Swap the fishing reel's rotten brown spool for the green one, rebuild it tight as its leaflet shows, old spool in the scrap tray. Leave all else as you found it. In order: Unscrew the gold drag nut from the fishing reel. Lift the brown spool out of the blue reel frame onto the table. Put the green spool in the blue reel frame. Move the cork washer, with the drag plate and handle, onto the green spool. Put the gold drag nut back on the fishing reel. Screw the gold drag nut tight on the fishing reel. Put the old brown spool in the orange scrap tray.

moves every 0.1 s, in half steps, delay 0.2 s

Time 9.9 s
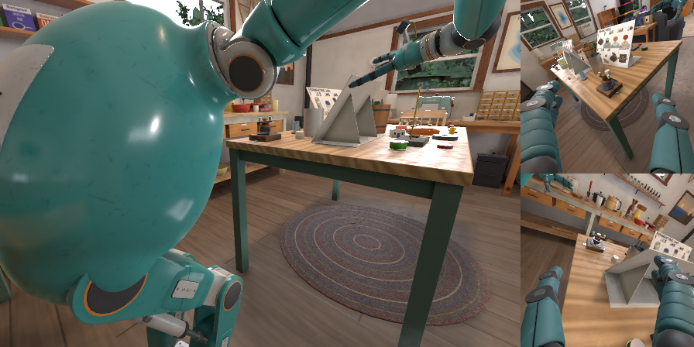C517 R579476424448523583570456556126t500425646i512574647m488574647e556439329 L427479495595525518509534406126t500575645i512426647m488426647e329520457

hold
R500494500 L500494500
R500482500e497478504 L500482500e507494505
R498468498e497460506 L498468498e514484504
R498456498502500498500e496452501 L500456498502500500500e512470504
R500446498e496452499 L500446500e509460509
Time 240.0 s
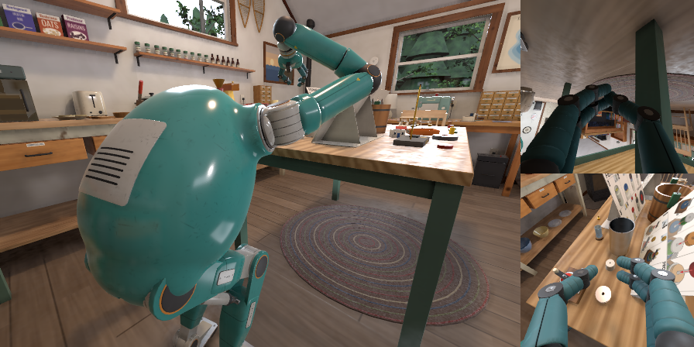C517 R536475491527557577594500466026t500478645i512521647m488521647e581482432 L445679495579562494497514599000t500504645i512497646m488497646e369586464

L503484507417422477500e511508457
L496486510417426473500e511508457
L490488511420430471500e511508457
L484488512422432469500e511506457
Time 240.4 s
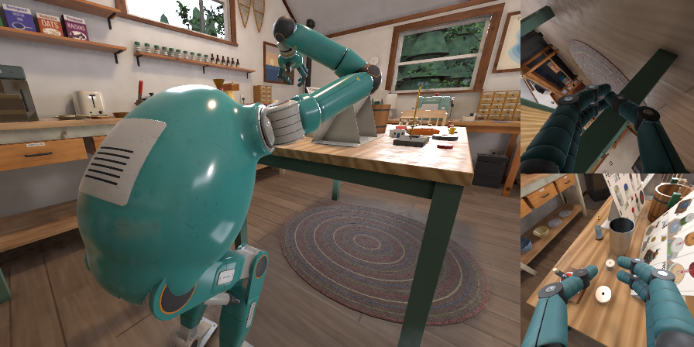C517 R536475491527557577594500466026t500478645i512521647m488521647e581481432 L446675496587549510454570554000t500504645i512497646m488497646e371588455

L478490513424434466500
L473494514429436464500
L470496513433440463500e512502461
L466496511438444460500e514502462
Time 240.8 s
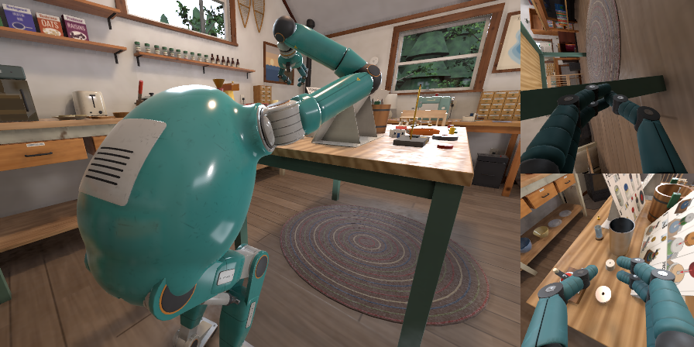C517 R536475491527557577594500466026t500478645i512521647m488521647e581481432 L442673500587538532466592481000t500504645i512497646m488497646e373589446

L460498510442446460500e512500463
L458500508447448461500
L459500506452450460500
L457502503456454461500
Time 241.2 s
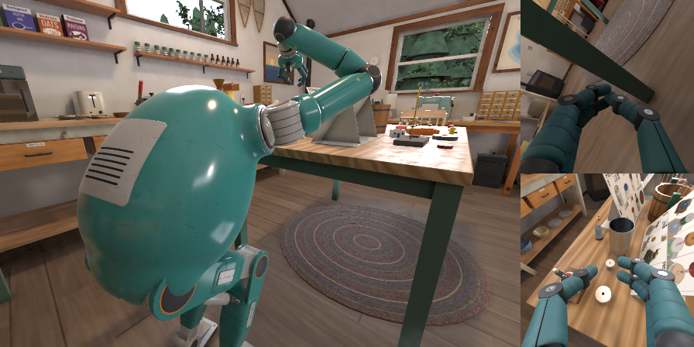C517 R536475491527557577594500466026t500478645i512521647m488521647e581482432 L433672503578533553511576435000t500504645i512497646m488497646e375589438

L457502501461458463500e513498472
L458502499465460464500e515498472
L460504498469464467500e510498477
L462504498474468470500e507498481
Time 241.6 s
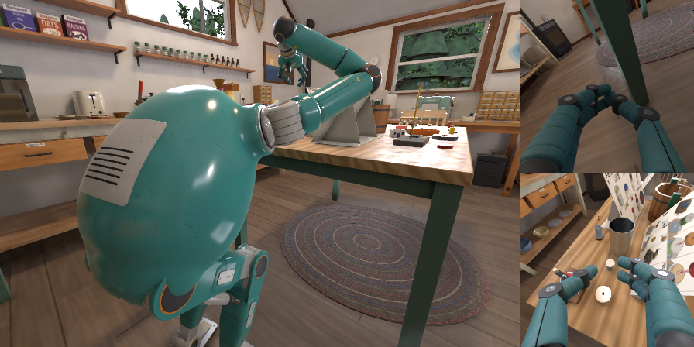C517 R535475491527557577594500466026t500478645i512521647m488521647e581481432 L423672503566531568554543428000t500504645i512497646m488497646e377589432

L464504496478470474500e509498481
L468502495481474477500
L474502496487478480500
L479502495488482484500
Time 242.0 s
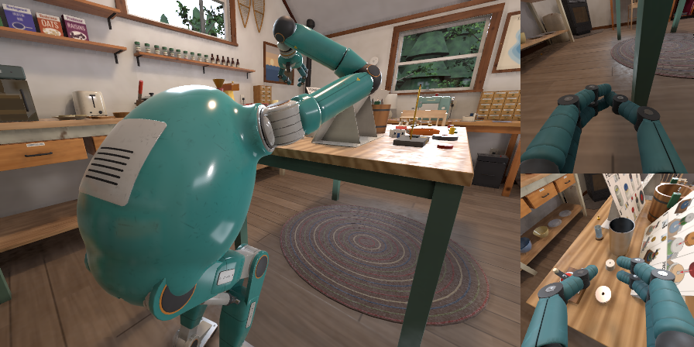C517 R536475491527557577594500466026t500478645i512521647m488521647e581481432 L414673503555531578578516439000t500504645i512497646m488497646e379588427

L485502496492488487500
L488502498495492491500
L494500499497494495500
L498500500
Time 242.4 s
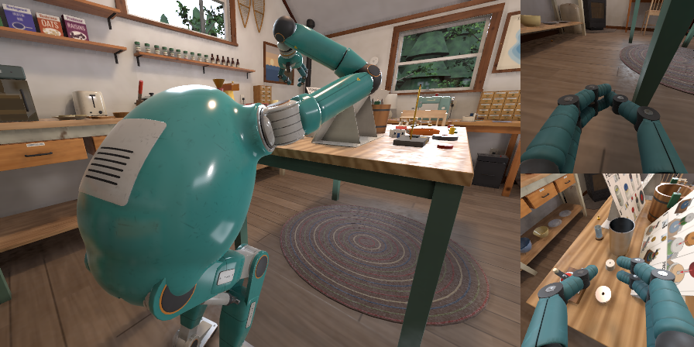C517 R536475491527557577594500466026t500478645i512521647m488521647e581481432 L410673501549531582586502449000t500504645i512497646m488497646e379587425

hold
hold
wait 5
R500476500502500498500t500501501i500499500m500499500e495480491
R500450500t500502499i500498499m500497499e491460480
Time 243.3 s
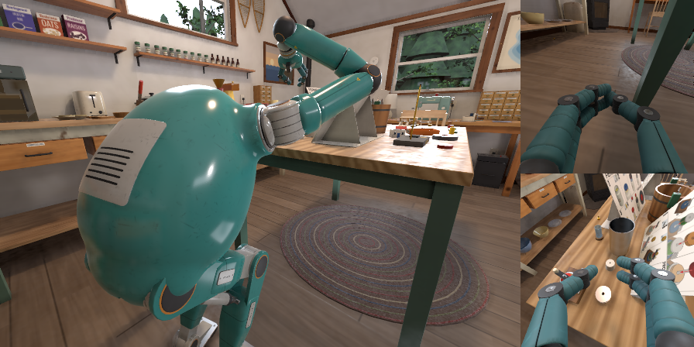C517 R536475491527557577594500466026t500478645i512521647m488521647e581481432 L409673501547531583587500450000t500504645i512497646m488497646e380587425

R498424500504500499500t500502500i500498500m500498500e487442468
R497410506507498497500t500503499i500497499m500497499e481436467
R496408528509498497500t500502500i500498500m500498500e473446490
R491420555509498497500
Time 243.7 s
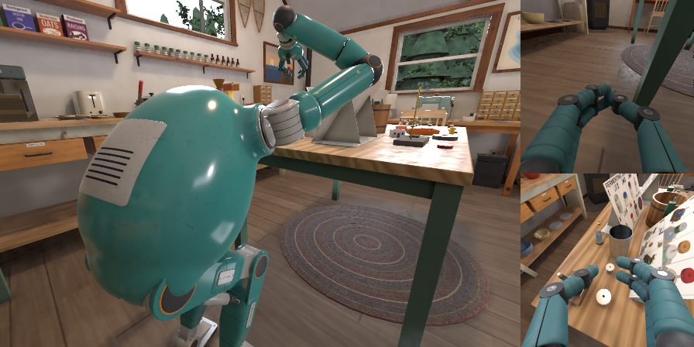C517 R535465491528556578594500466023t500479645i512520646m488519646e579473428 L409673501547531583587500450000t500504645i512497646m488497646e380588424

R485446581509496497500t500505499i500496499m500495499
R481470596511496498500t500503501i500496501m500496501
R480488602511498496500t500503501
R479498604509498497500t500499500i500501500m500500501
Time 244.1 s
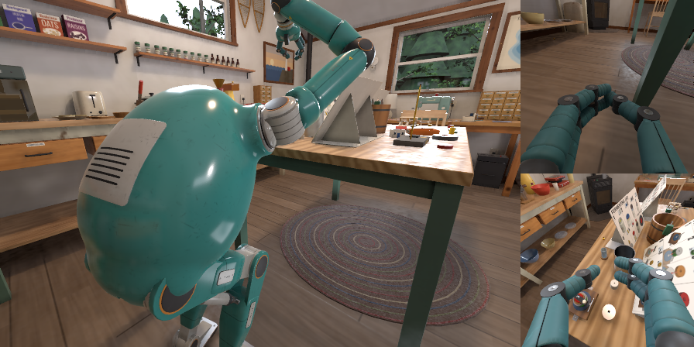C517 R533448502527551582595500468019t500482645i512518646m488517646e571464431 L409673501547531583587500450000t500504645i512497646m488497646e380587425

R479500606509498497500t500506498i500496498m500495498
R481502606509498497500t500502499i500498499m500498499
R479502604509496497500t500505499i500495499m500495498
R479502604509496497500t500502501i500498501m500498500
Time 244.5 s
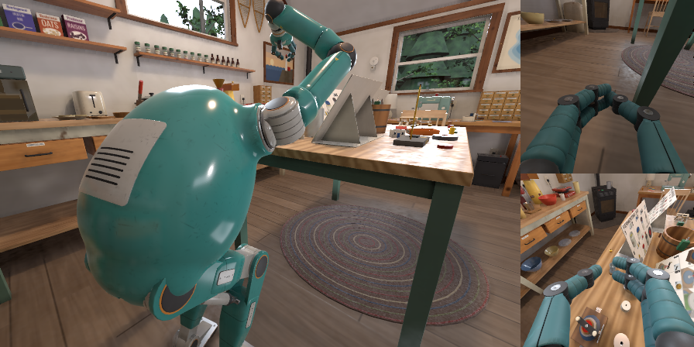C517 R529446525527545585595500470013t500484645i512515646m488514647e563465443 L409673501547531583587500450000t500504645i512497646m488497646e380587424

R479502606511498498500i500498501m500498501
R479502606511498498500t500498501i500501501m500501501
R479504606509498497500t500504499i500497499m500497499
R480508602509496497500t500504500i500496500m500495500
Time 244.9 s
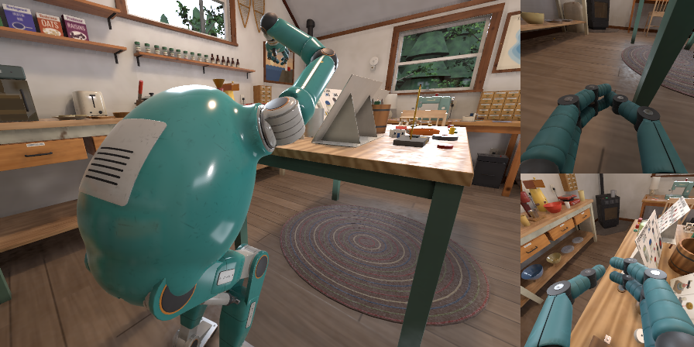C517 R525446552526539588596500471005t500489645i512512646m488510646e548467456 L409673501547531583587500450000t500504645i512497646m488497646e380587424

R482530586509496497500m500496500
R488552563509498497500t500503501i500497501m500497501
R492558535508498499500t500503501i500496501m500497501
R496548510506498499500t500500501i500499500m500499500
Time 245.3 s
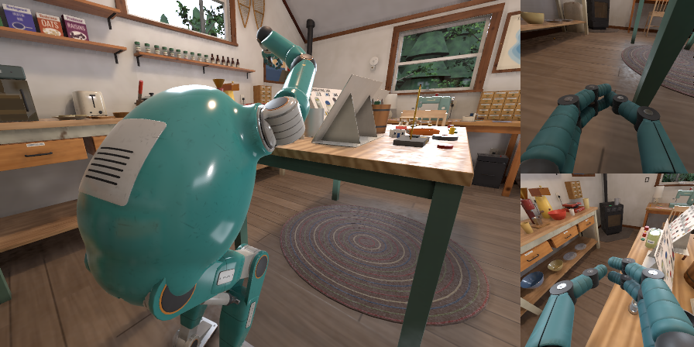C517 R521449570526535590596500473000t500492645i512509646m488507646e538469463 L409673501547531583587500450000t500504645i512497646m488497646e380587424

R500528500t500505498i500495498m500495498
Rt500510495i500492496m500491496
Rt500513493i500490495m500489495
Ri500491496
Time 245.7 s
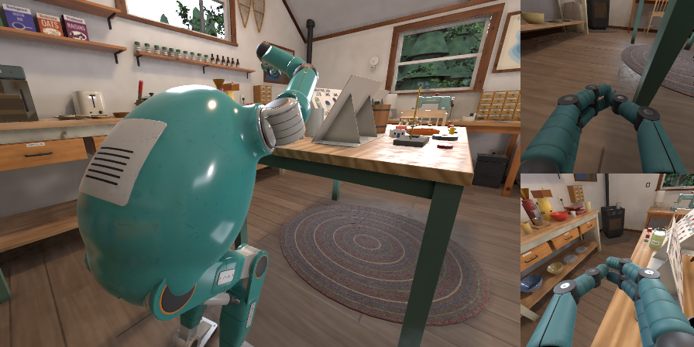C517 R521459575525531592596500473000t500494646i512506646m488505646e541475465 L409673501547531583587500450000t500504645i512497646m488497646e380587424

Rt500510495i500492497
hold
hold
Rt500510495
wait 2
B500501500
B500503499
B500506499
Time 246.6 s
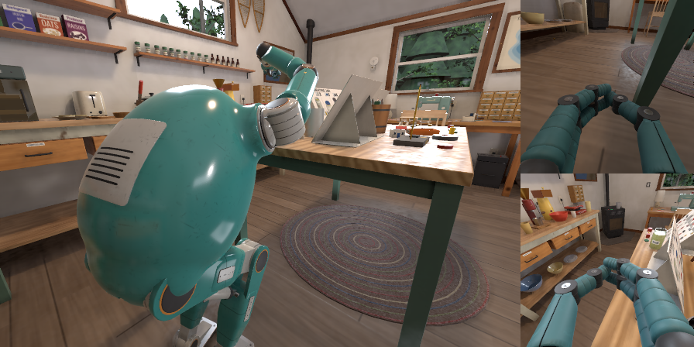C517 R521459575525531592596500474000t500497644i512503645m488502646e541475465 L409673502547531583587500450000t500504645i512497646m488497646e380587424

B499510498
B499513498
R498500500 B500515497
B500517497
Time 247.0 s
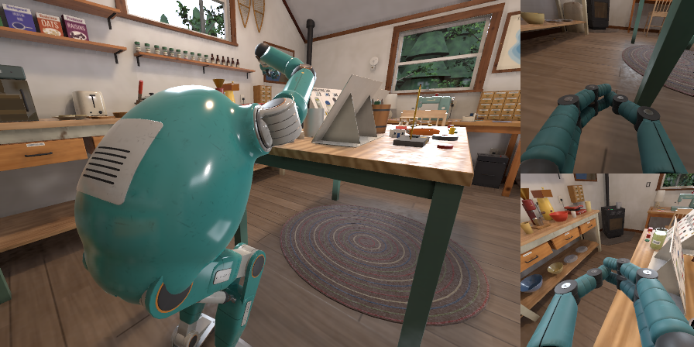C517 R519459576526531592596500473000t500497644i512503645m488502646e539475466 L407673503548531582587500450000t500504645i512497646m488497646e378587426

B499520496
B499522496
B500525496
B500527495
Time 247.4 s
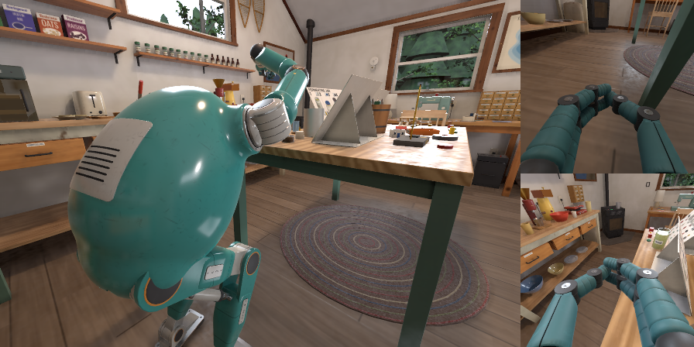C517 R513459579527531591596500472000t500497644i512503645m488502646e533475468 L401673507549531582586500449000t500504645i512497646m488497646e371587430

B499529495
B499530494
B499532494
B499534494
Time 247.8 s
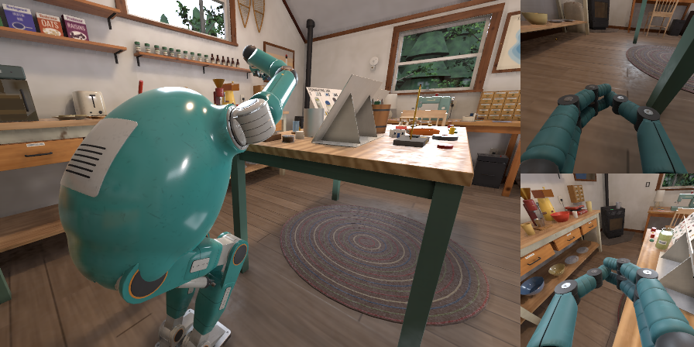C517 R505459584528531591596500471000t500497644i512503645m488502646e524475473 L392673514550531581585500448000t500504645i512497646m488497646e361587437

B499536494
B499537493
B499537493
B499537493
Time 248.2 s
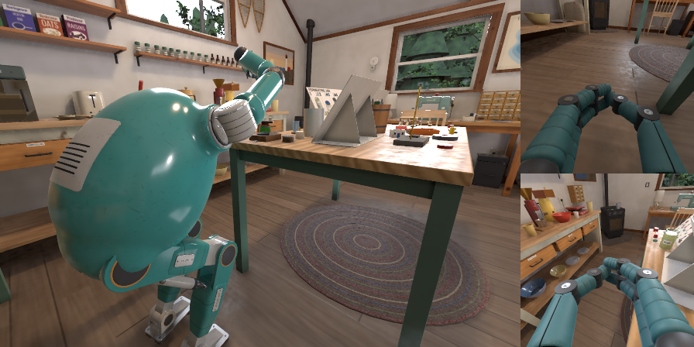C517 R495459590530531590595500469000t500497644i512503645m488502646e512475478 L380673522551531580584500446000t500504645i512497646m488497646e349587446

B500538493
B500539493
B499539493
B499539493
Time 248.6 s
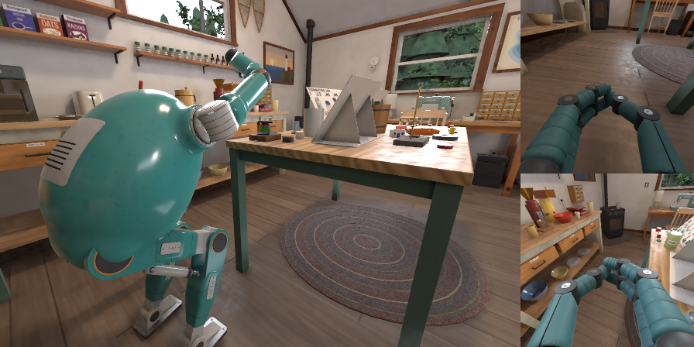C517 R485459597532531590594500467000t500497644i512503645m488502646e499475485 L368673532553531579583500444000t500504645i512497646m488497646e335587456

B499539493
B499538493
B499537493
B499536493
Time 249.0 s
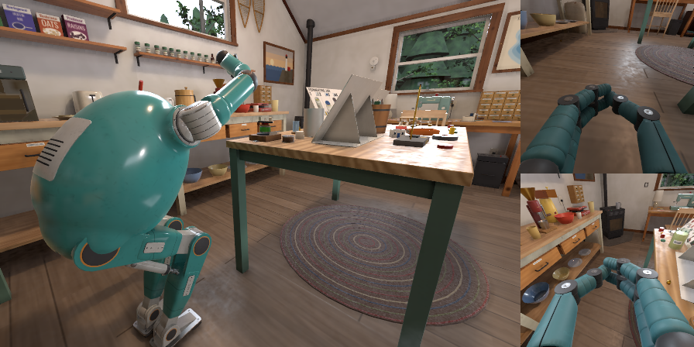C517 R474459605534531589594500465000t500497644i512503645m488502646e486475492 L356673542555531578582500442000t500504645i512497646m488497646e321587467

B499535493
B499534494
B499532494
B499530495
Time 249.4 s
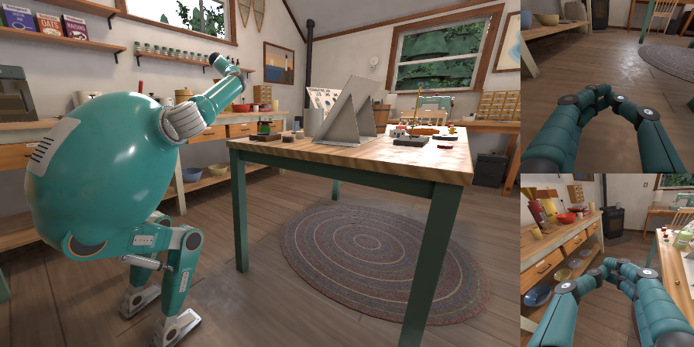C517 R464459611536531588593500463000t500497644i512503645m488502646e473475499 L345673552557531577580500441000t500504645i512497646m488497646e308587477

B500529495
B500527495
B499524495
B499522496
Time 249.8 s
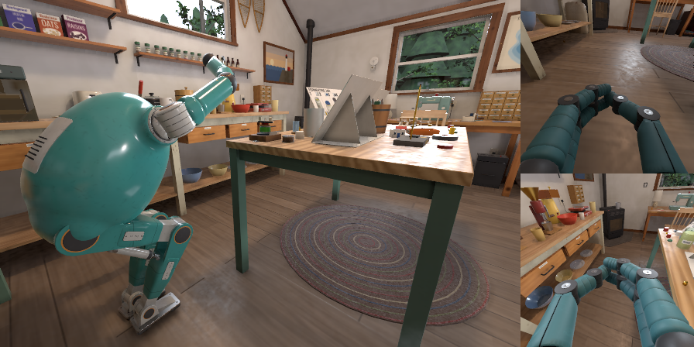C517 R456459618537531588592500461000t500497644i512503645m488502646e463475505 L336673560558531576579500439000t500504645i512497646m488497646e298587486

B500520497
B500517497
B499514497
B499512498
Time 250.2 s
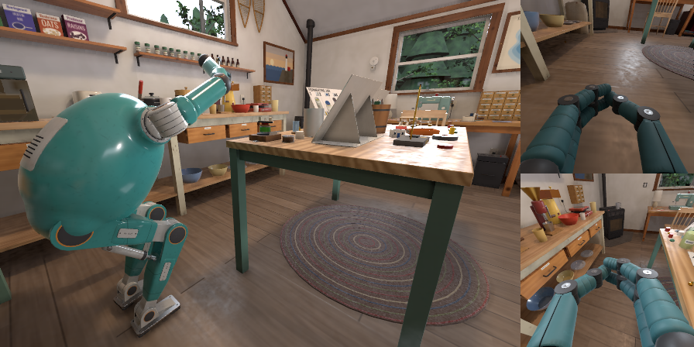C517 R450459622538531587592500460000t500497644i512503645m488502646e455475510 L330673566559531575579500438000t500504645i512497646m488497646e290587493

B500509498
B500506499
B500503499
B501502500
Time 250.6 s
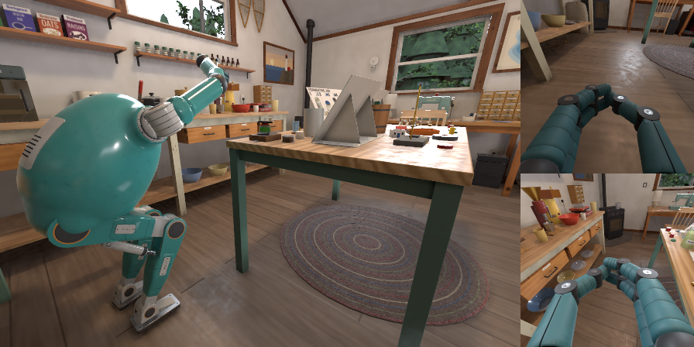C517 R447459624539531587591500459000t500497644i512503645m488502646e451475512 L326673569559531574578500438000t500504645i512497646m488497646e286587497

B506504499
B512509498
B519515497
B525520496
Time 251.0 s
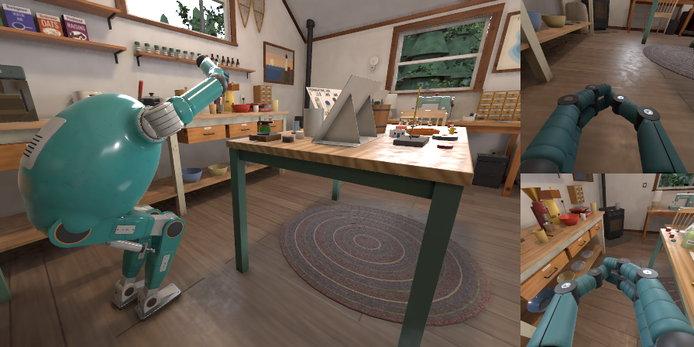C517 R448459626539531587591500459000t500497644i512503645m488502646e451475514 L326673571559531574578500438000t500504645i512497646m488497646e286587498

B531524495
B536527495
B540530494
B544533493
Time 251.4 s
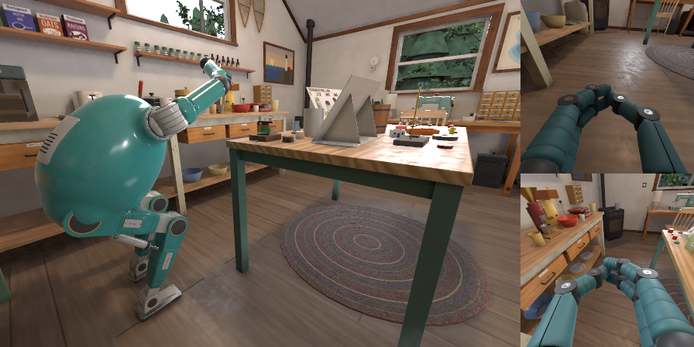C517 R450459640540531586591500458000t500497644i512503645m488502646e452475526 L328673586560531574577500437000t500504645i512497646m488497646e286587513

B546534493
B547535493
B547536492
B547535492
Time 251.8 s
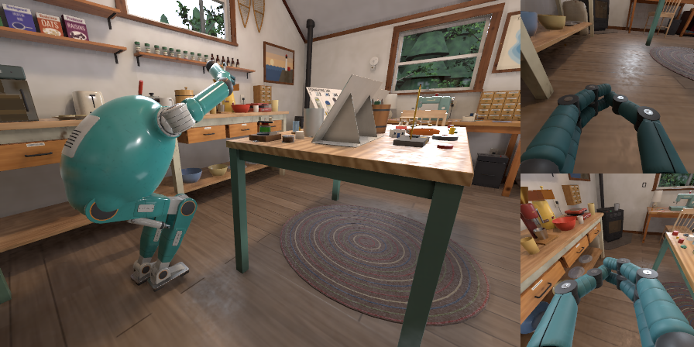C517 R454459662542531586590500456000t500497644i512503645m488502646e454475548 L332673611562531572576500435000t500504645i512497646m488497646e288587538

B546534493
B543532494
B539530494
B535527494
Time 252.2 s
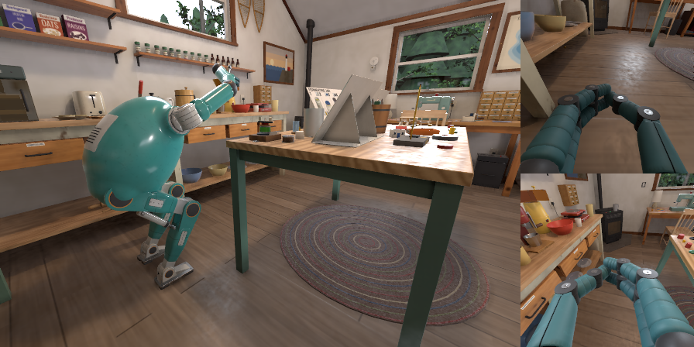C517 R460459686544531584589500454000t500497644i512503645m488502646e457475571 L336673638563531571575500433000t500504645i512497646m488497646e291587565

B530523495
B525518496
B518513498
B512509498
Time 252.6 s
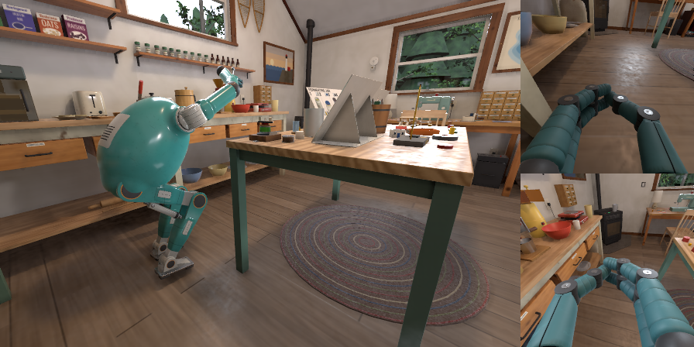C517 R464459703545531584588500453000t500497644i512503645m488502646e459475590 L339673657565531570573500432000t500504645i512497646m488497646e293587586

hold
hold
hold
hold
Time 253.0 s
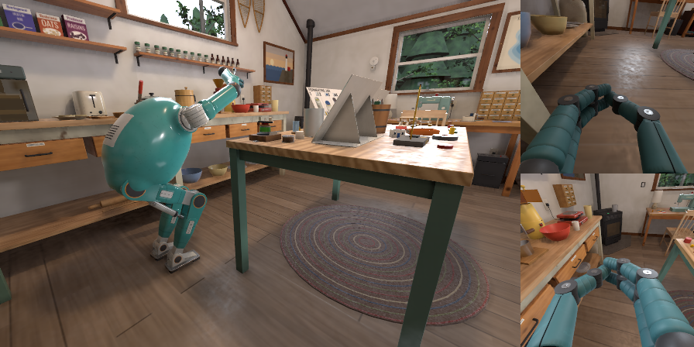C517 R465459708546531583588500452000t500497644i512503645m488502646e460475596 L340673662565531569573500432000t500504645i512497646m488497646e294587594

hold
hold
hold
hold
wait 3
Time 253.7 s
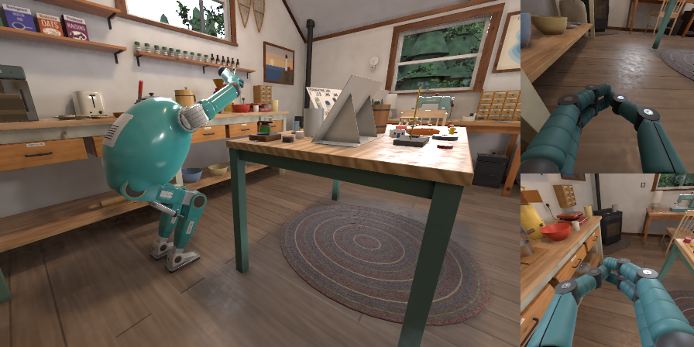C517 R465459707546531584588500452000t500497644i512503645m488502646e460475596 L340673662565531570573500432000t500504645i512497646m488497646e294587593

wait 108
B503500500
B507500500
B512500500
B518501500
B523501500
B527501500
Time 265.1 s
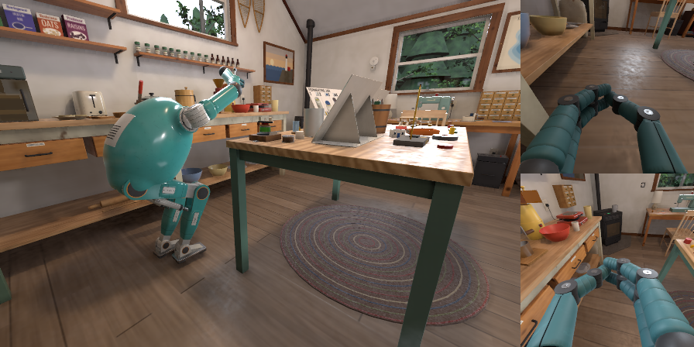C517 R467459709546531584588500452000t500497644i512503645m488502646e462475598 L342673664565531570573500432000t500504645i512497646m488497646e296587596

B531501501
B536502501
B540502500
B544502500
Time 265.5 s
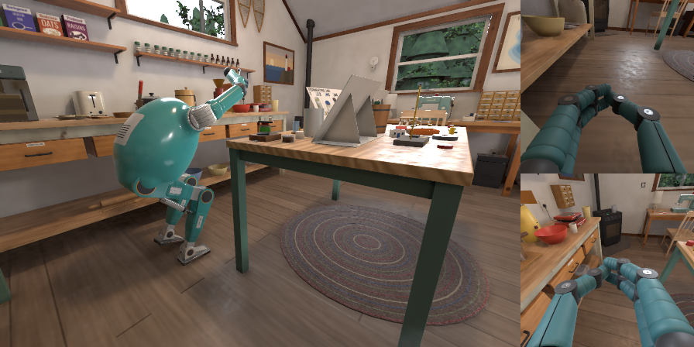C517 R475459718545531584588500452000t500497644i512503645m488502646e470475607 L350673673565531570573500432000t500504645i512497646m488497646e304587604

B548502500
B552502500
B555503501
B559503501
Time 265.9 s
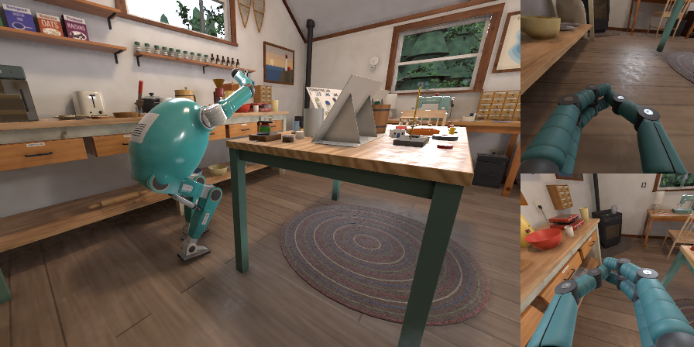C517 R487459733545531584588500452000t500497644i512503645m488502646e482475622 L362673687565531570573500432000t500504645i512497646m488497646e316587619

B561503500
B564503500
B566503501
B568503501
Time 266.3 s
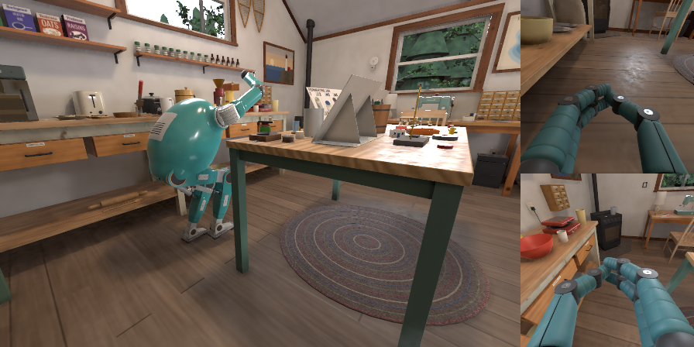C517 R504459753545531584588500453000t500497644i512503645m488502646e499475642 L379673707565531570573500432000t500504645i512497646m488497646e333587639

B570503500
B571503500
B572503501
B573503501
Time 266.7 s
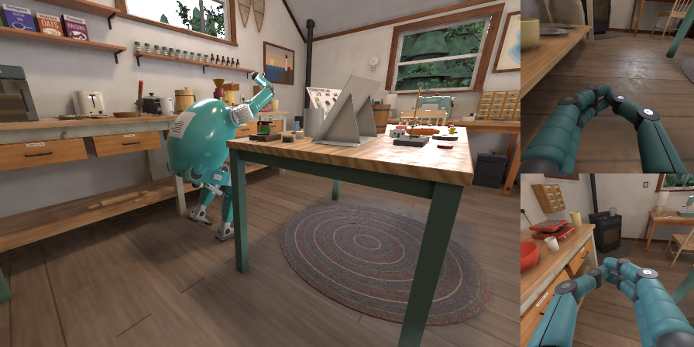C517 R523459777545531584588500453000t500497644i512503645m488502646e518475665 L398673730565531570573500432000t500504645i512497646m488497646e352587662

B573503500
B573503500
B572503501
B572503501
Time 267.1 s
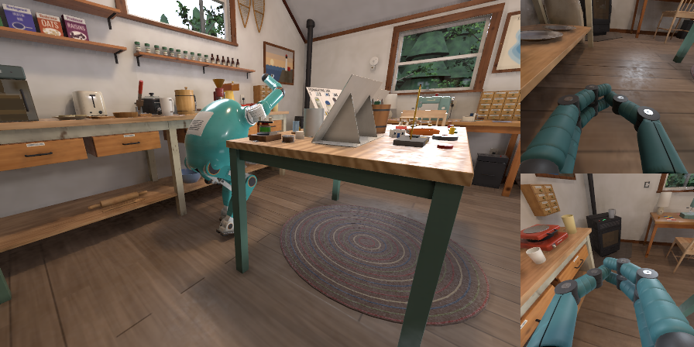C517 R544459802545531584588500453000t500497644i512503645m488502646e539475690 L419673755564531570574500432000t500504645i512497646m488497646e373587687

B571503501
B570503500
B568503500
B566503500
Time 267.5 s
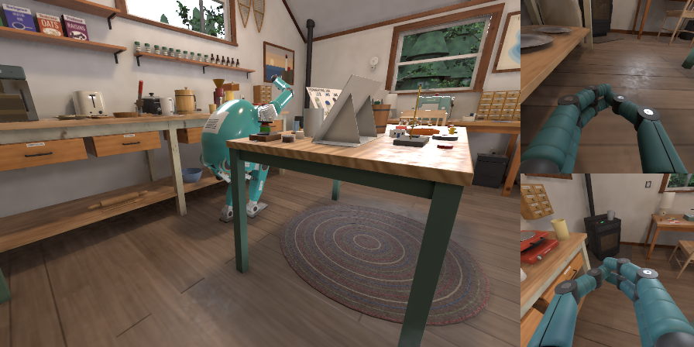C517 R567459829545531584588500453000t500497644i512503645m488502646e565475721 L442673783564531570574500432000t500504645i512497646m488497646e399587717

B564503501
B562503501
B558503501
B555502500
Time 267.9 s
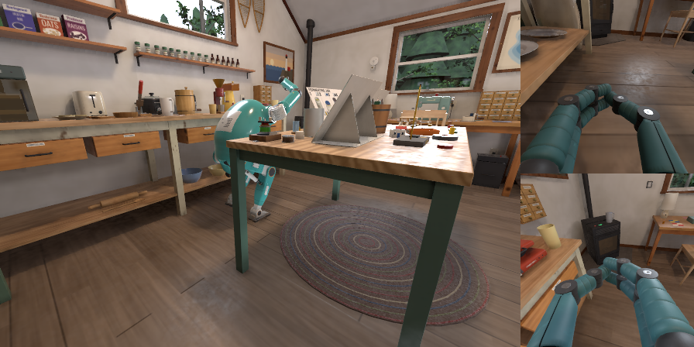C517 R583459849545531584588500453000t500497644i512503645m488502646e579475738 L459673802564531570574500432000t500504645i512497646m488497646e413587734

B552502500
B548502500
B545502500
B540502500
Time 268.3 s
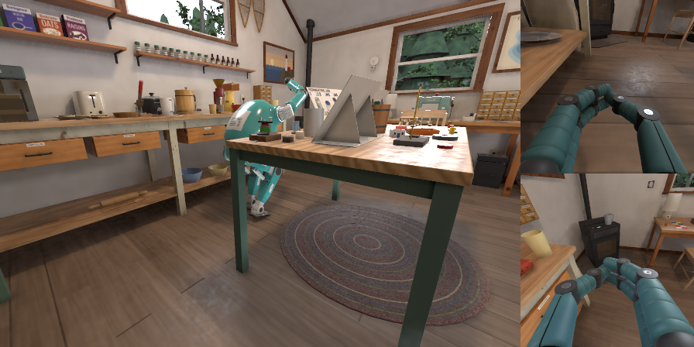C517 R599459869545531584588500453000t500497644i512503645m488502646e595475757 L474673822564531570574500433000t500504645i512497646m488497646e429587753

B536502501
B531502501
B527501500
B523501500
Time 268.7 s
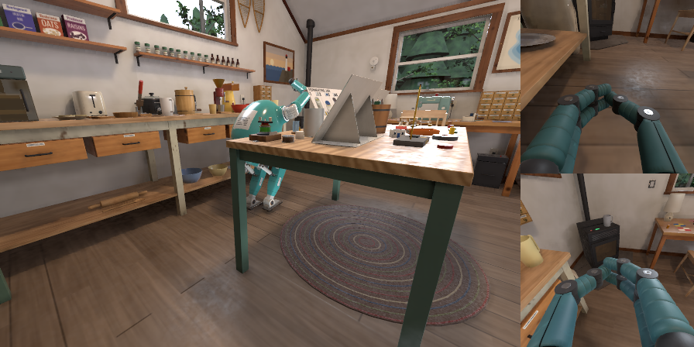C517 R611459883544531584588500453000t500497644i512503645m488502646e607475771 L486673836564531570574500433000t500504645i512497646m488497646e440587767

B518501500
B513500500
B508500500
hold
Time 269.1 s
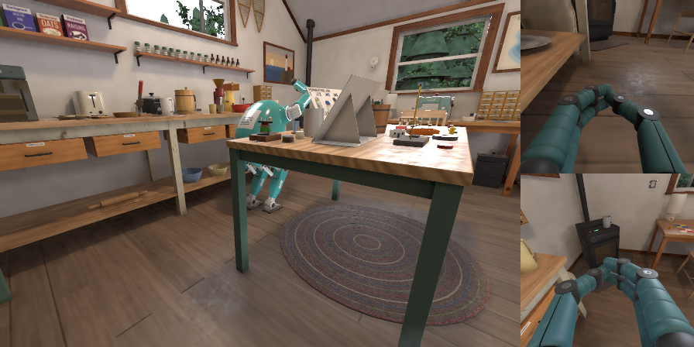C517 R617459891544531584588500453000t500497644i512503645m488502646e613475779 L493673844564531570574500433000t500504645i512497646m488497646e447587775

hold
hold
hold
hold
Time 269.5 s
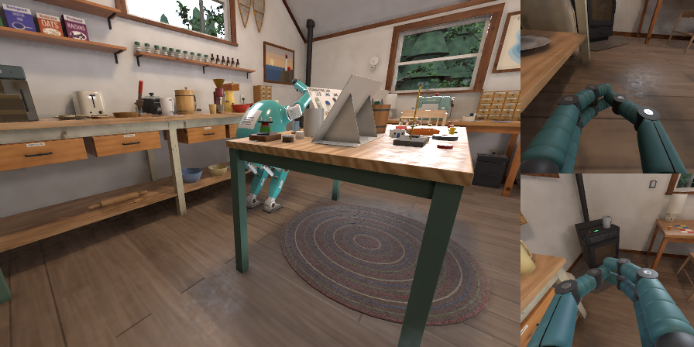C517 R618459892544531584588500453000t500497644i512503645m488502646e615475781 L494673845564531570574500433000t500504645i512497646m488497646e448587776

hold
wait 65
R500502500
R502510502e502508500 L498508500e495506503
R504522503e506520503 L498520498e493516507
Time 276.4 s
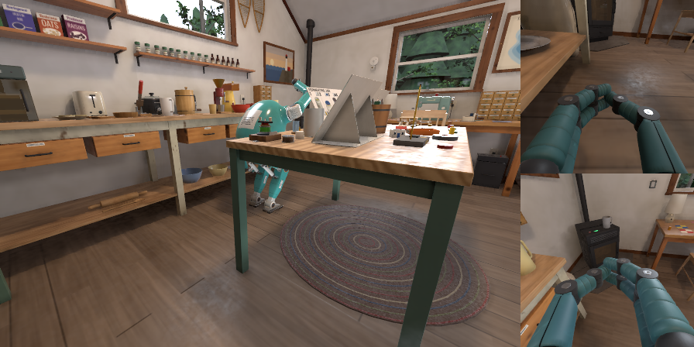C517 R618459892544531584588500453000t500497644i512503645m488502646e615475781 L494673845564531570574500433000t500504645i512497646m488497646e448587776

R504534503e507532505 L498532498e493526509
R502542502e511540506 L498540500e494536509
R502552502500500502500e515548506 L500548498e498542512
R502556500e517552507 L500554500500500500500e501546516
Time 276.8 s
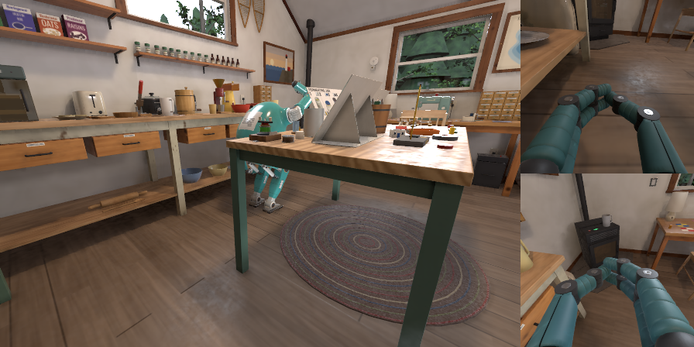C517 R619465893545531584588500453000t500497644i512503645m488502646e616479781 L493679845564531570574500433000t500504645i512497646m488497646e447591778

R502550500e515550506 L500552500e500544514
R500546500e513548508 L500546500e499542508
R498544500e511546508 L500544500e499540506
R500540500e511544508 L502542500e497540506
